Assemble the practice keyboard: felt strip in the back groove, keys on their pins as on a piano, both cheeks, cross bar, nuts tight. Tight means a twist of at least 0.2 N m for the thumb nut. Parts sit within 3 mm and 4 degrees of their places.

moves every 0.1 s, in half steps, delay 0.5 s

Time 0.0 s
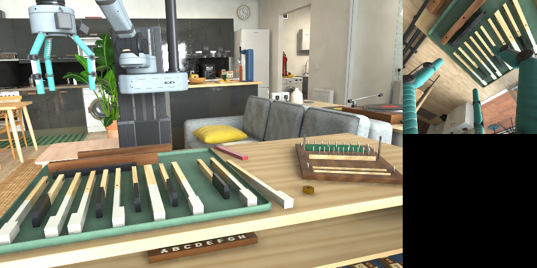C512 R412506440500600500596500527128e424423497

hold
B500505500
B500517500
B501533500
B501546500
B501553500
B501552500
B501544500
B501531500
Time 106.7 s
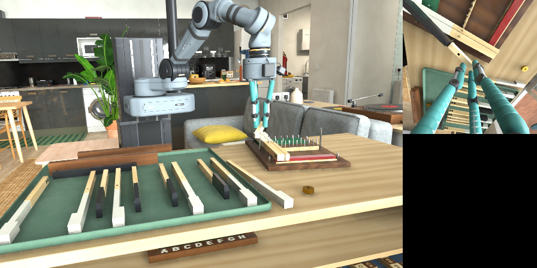C512 R548539480500600500598500478020e511453523

R507528498
R503530500
R501530501
R501528499
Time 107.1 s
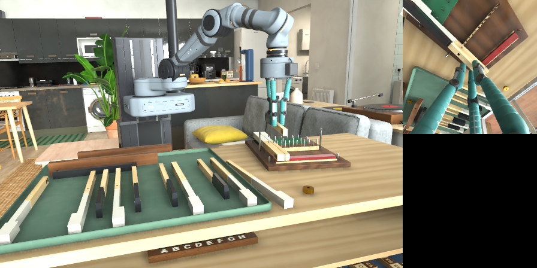C512 R561539485500600500600500502020e518459524

R500522497
R497514497
R497506500
R500502500
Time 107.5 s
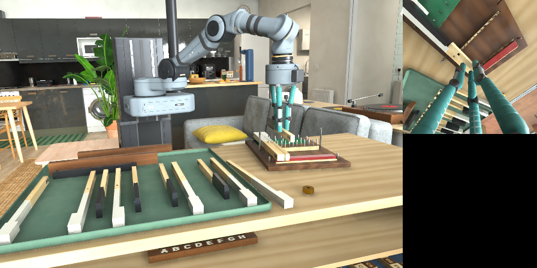C512 R563545485500600501600500505020e520463523

hold
hold
hold
R499498501499500501500
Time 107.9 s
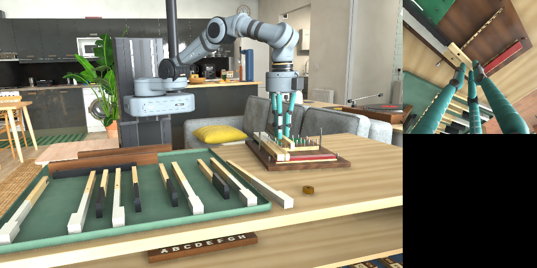C512 R563550485500600501600500505020e520464523

R499500501
R499502501497500500500
R499502499
R499500499
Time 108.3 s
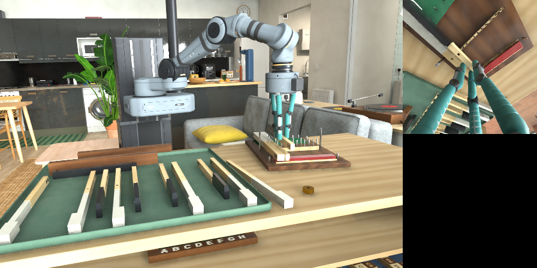C512 R563550485501600501600499505020e520464523

R499502499
R499504499
R499506499
hold
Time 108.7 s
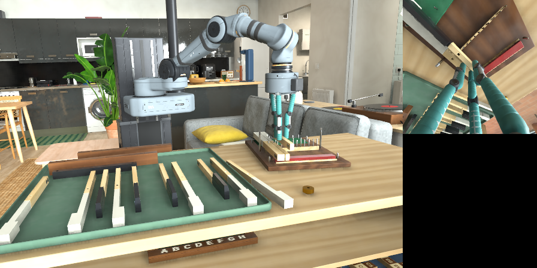C512 R563550485500600499600500505020e520463524

R501504499
hold
R501504499
hold
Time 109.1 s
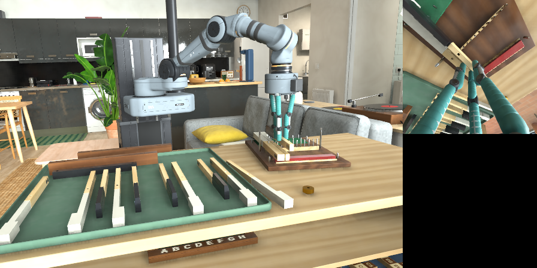C512 R563551485500600499600500505020e520463524

hold
hold
R500502500
R500504500497500500500
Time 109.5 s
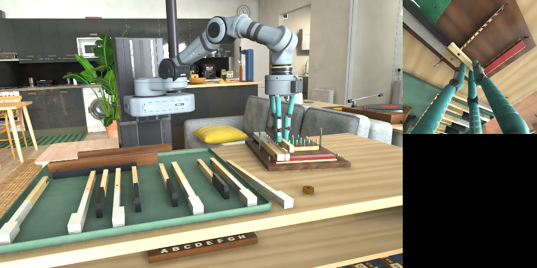C512 R563552485500600500600500505020e520464523

R500506503494500500500
R500506503493500499500
R499506501
R500506500497500500500
R500504500
R500504500
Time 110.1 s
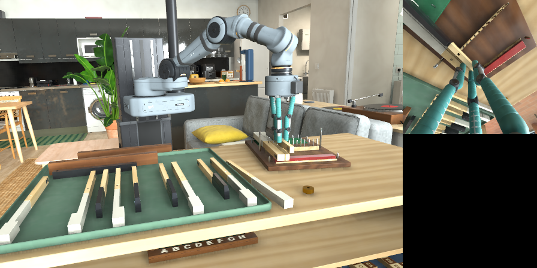C512 R563553485500600499600500505020e521464524

R499504499
R499504499
R500504500
R500504500
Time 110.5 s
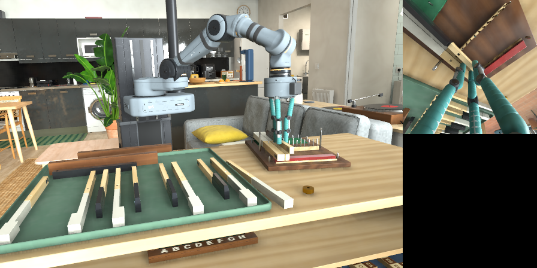C512 R563554485500600495600500505020e521461526

R500504500
hold
hold
hold
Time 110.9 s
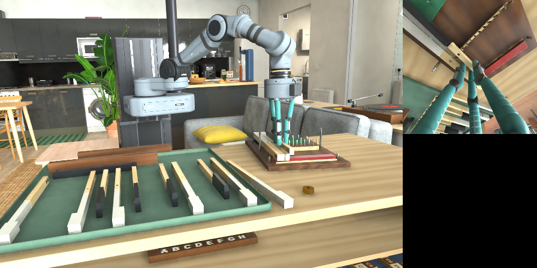C512 R563555485500600495600500505020e521462526

hold
R500500500500500500514
R500500500500500500512
hold
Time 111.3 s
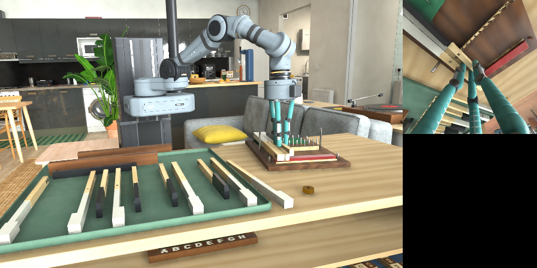C512 R563556485500600495600500505020e521462526

hold
hold
hold
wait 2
R500496500
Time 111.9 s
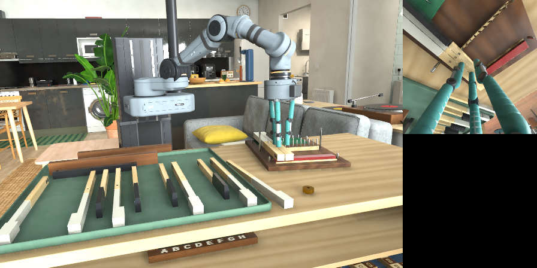C512 R563556485500600495600500505032e521462526

R500490500
R497484497500502500500
R490482496500506500500
R468482490501520499500
R450486483503532500500
R441488481506536500500
R441490481506538500500
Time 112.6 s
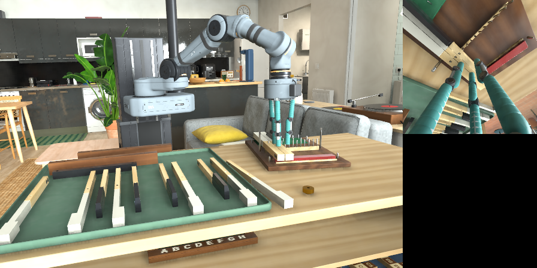C512 R563555485500600495600500505032e521462526

R440488480504538501500
R444488481503536500500
R460494484503536500500
R477500487501538501500
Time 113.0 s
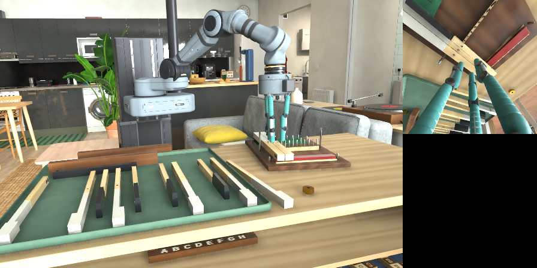C512 R555551482500600496599499488032e515456524

R487502488501538501500
R488502489500538500500
R485500489500538500500
R484502491500536500500
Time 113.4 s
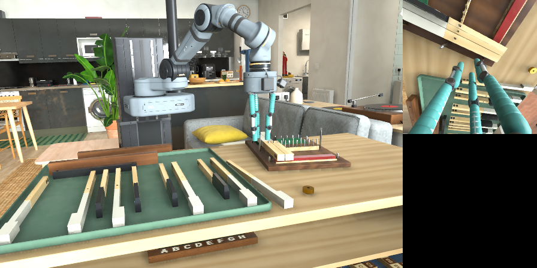C512 R544548479500600499593499463032e509453522

R484502488500536500500e499508499
R485502486499538501500
R487502488499538501500
R485502489500538500500
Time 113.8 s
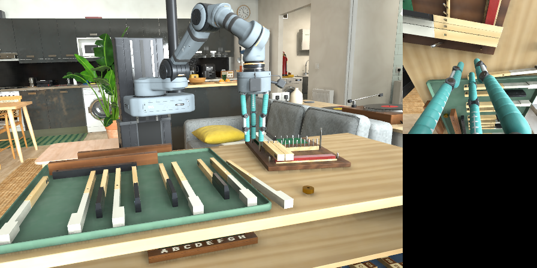C512 R540549476500600500579500438032e507453520

R484502488500536500500
R484502488500536500500
R485502489500538500500
R487502491500538500500
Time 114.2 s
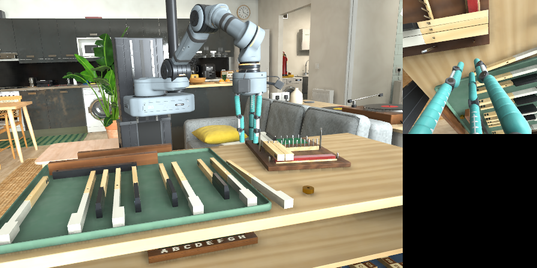C512 R536549473500600500555500416032e506454520

R487502488500538500500
R487504488500536500500
R485504489499536501500
R487502491499536501500
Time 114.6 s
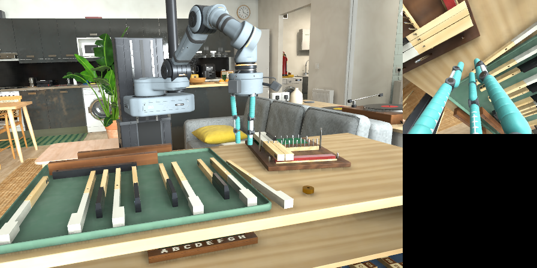C512 R533549471500600500532500405032e505455519

R487502491500536500500
R484502488500538500500
R484502488500538500500
R484500491500536500500
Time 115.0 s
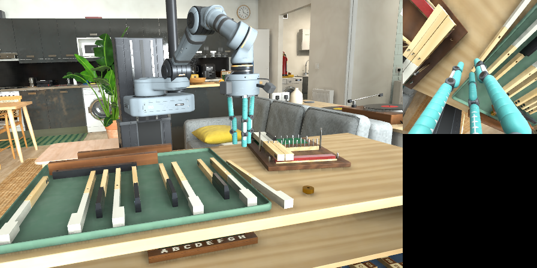C512 R529550468500600500500500400032e503456517

R485500489500536500500
R487500488500538500500
R485502486500538500500
R485502486500538500500
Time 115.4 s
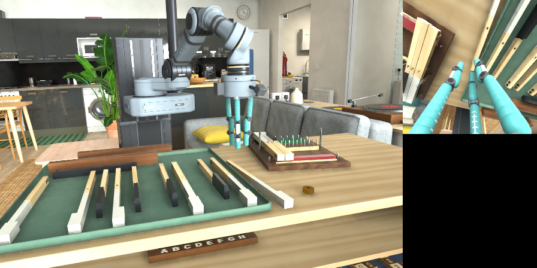C512 R526550466500600500475500403032e502457516

R487502488500536500500
R485504486500536500500
R484508482500538500500
R484508479499538501500
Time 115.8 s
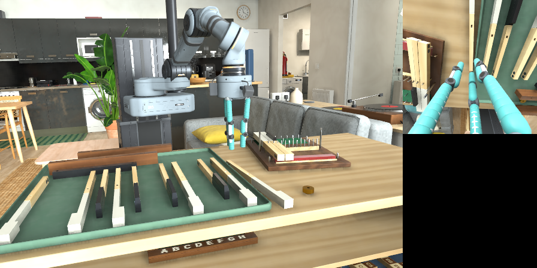C512 R523551464500600500449500414032e500458515

R482510478500538500500
R484510479500536500500
R482510478500536500500
R482510481500536500500
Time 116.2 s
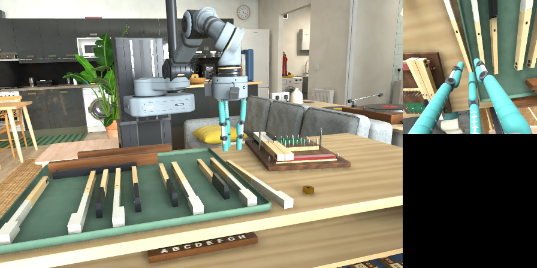C512 R520551461500600501427500432032e499459513

R487512485500526500500
R493516490500514500500
R500514494500506500500
R500510497
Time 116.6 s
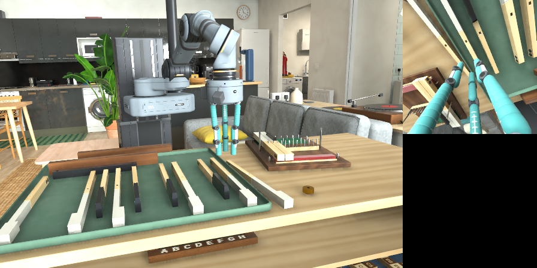C512 R516553457500600501410500456032e497463509

hold
hold
hold
R501504501
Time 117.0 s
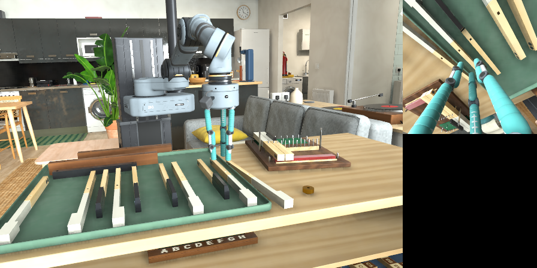C512 R513556453500600501403500475032e495466506

R501508501497500500500
R501512501
R503512500
R501512499
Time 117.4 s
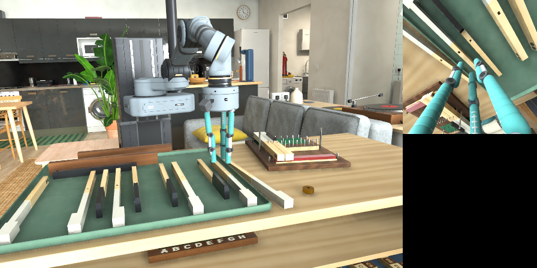C512 R513557453500600501403500476032e495467506

R501512499
R500512500
R500510500
R500508500
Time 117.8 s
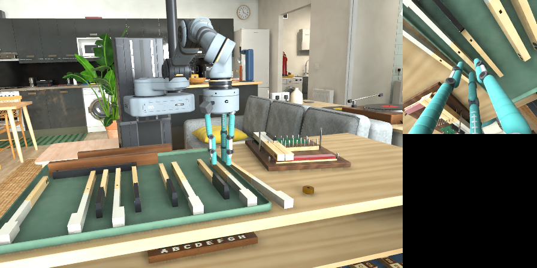C512 R513559453500600500403500476032e496467507

R500506500
hold
hold
hold
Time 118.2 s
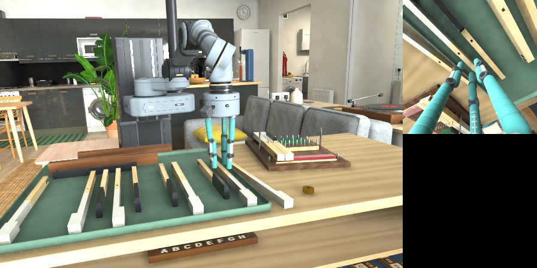C512 R514562453500600500403500476032e496469506

R500500500500498500481
hold
R500500500500500500500
hold
hold
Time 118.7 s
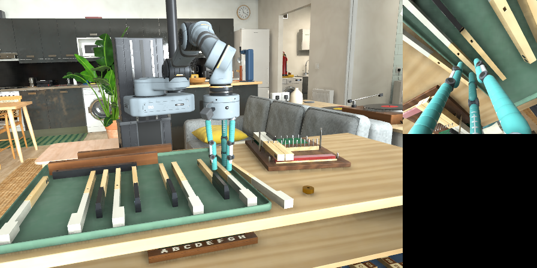C512 R514563453500600500403500476032e496469506

hold
hold
R500500500500500500490
hold
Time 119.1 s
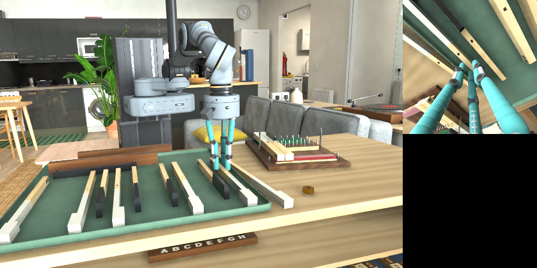C512 R514563453500600500403500475021e496469506

hold
hold
hold
R499488501
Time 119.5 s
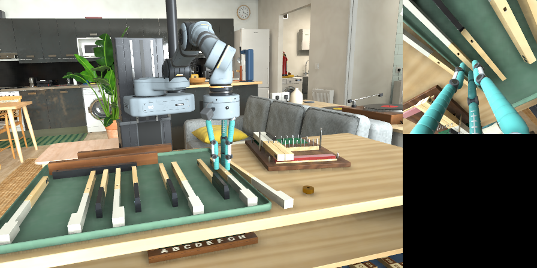C512 R514563453500600500403500475020e496469506

R499476504
R500466503
R501460501500498500500
R504464507500486500500
R508472515500474500500
R509478519501466501500
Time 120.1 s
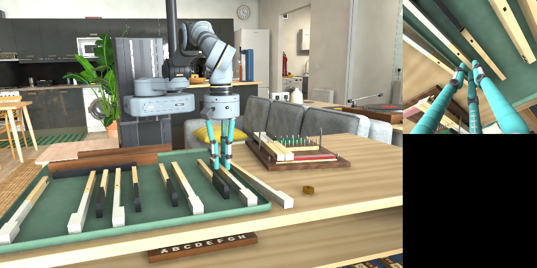C512 R513561453500600500403500475020e496468507

R511480518501464501500
R511482518500462500500
R512484519500462500500
R513482521500462500500
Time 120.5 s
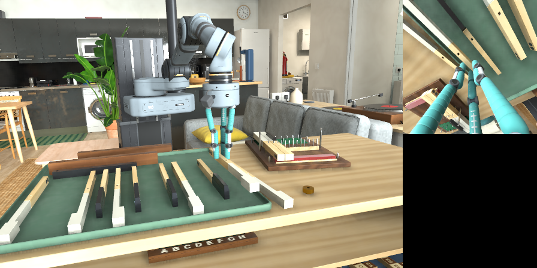C512 R514554455500600500405500468020e496463509

R513484521500464500500
R513484518500464500500
R512484517500462500500
R510488512503462500500
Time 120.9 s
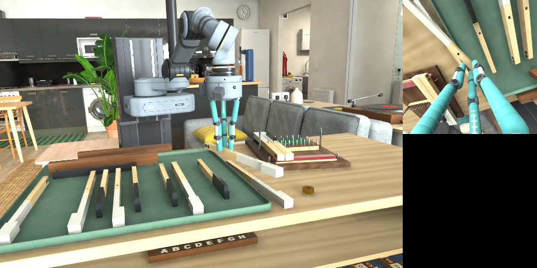C512 R516549459500600500418500443020e497458512

R509492511503464500500
R509496508500464500500
R509496508499462499500
R510494510500462500500
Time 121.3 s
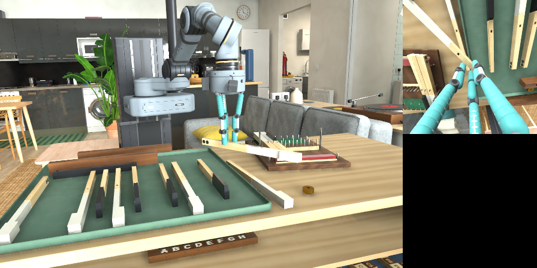C512 R520546463500600499438499422020e498454516

R510494510500462500500
R510496510500462500500
R509496508501464499500
R509494508501464499500
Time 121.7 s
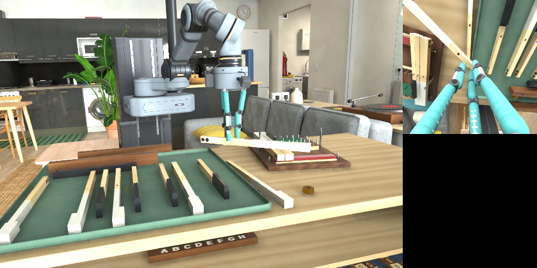C512 R522544465500600500463500407020e498453517

R509496511500462500500
R509494511500462500500
R512494511500462500500
R510494507500462500500
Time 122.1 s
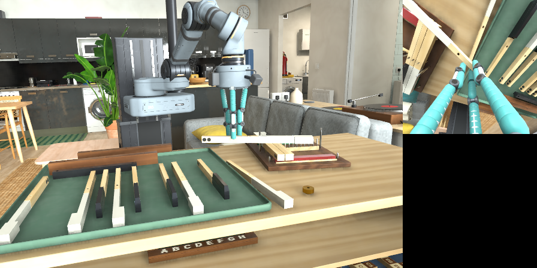C512 R524543467500600500488500401020e499452518

R510496507500462500500
R510496507500464500500
R512496508501464499500
R510494510501464499500
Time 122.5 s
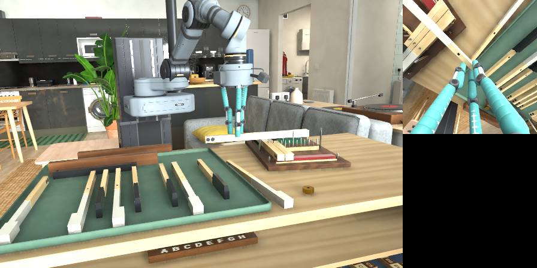C512 R526542469500600500517500401020e499450519

R510494510500462500500
R510494510500462500500
R510494510500462500500
R509494508500464500500
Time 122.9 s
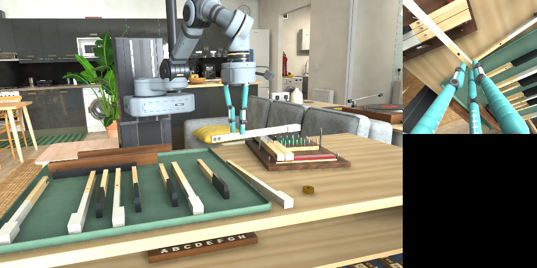C512 R528541471500600500544500410020e500450519

R512494508500462500500
R527496515501462499500
R547498520501462499500
R564500522500462500500
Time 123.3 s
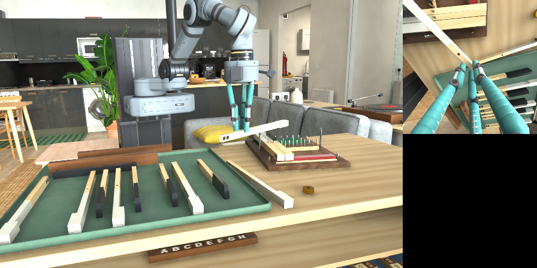C512 R531540473500600500571500430020e501448521

R573500524500464500500
R576500524500464500500
R576500524500462497500
R575502526500462497500
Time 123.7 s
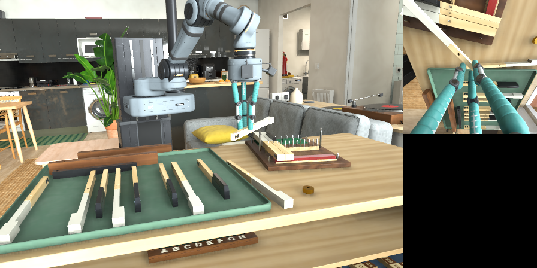C512 R535539475500600500588500453020e504449521

R572504526500464497500
R557510518500474500500
R539514509500484500500
R520520502
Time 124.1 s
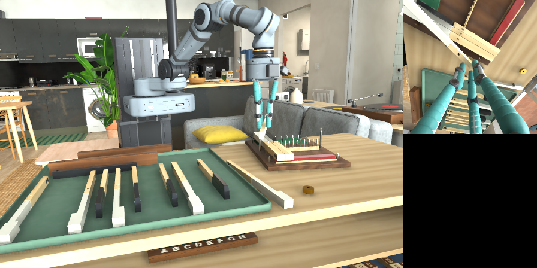C512 R549539480499600501597501476020e511454522

R506524500
R499526501
R499526501
R499520501
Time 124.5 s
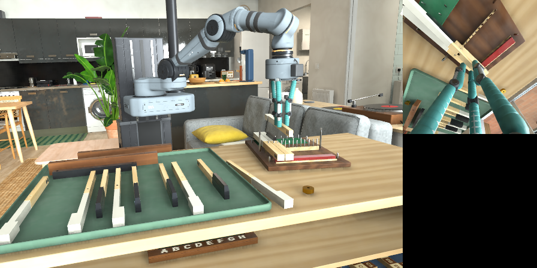C512 R564540485500600500600500502020e520463523

R499514501
R500506500
hold
R500500500500498500500
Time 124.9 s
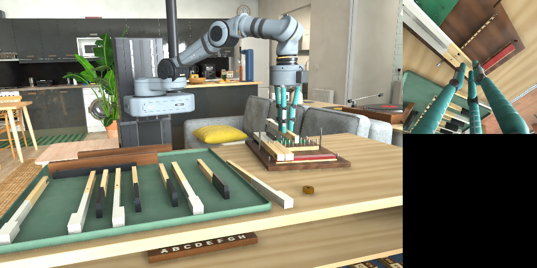C512 R567546485500600500600500505020e522467523

hold
hold
R500500500
R499502499
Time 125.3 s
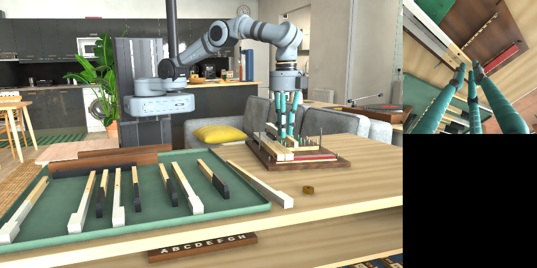C512 R566549485500600500600500505020e522467523

R499504499
R499504501
R500504500
R501504501
R501506501
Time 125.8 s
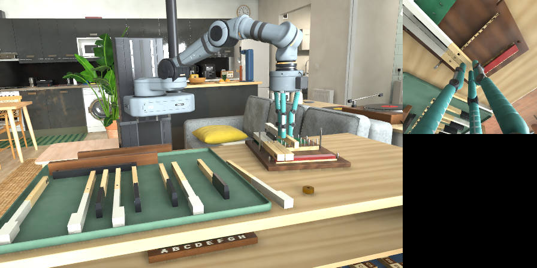C512 R566549485500600500600500506020e522467523

R501506501
R499506501
R497504500
R499504499
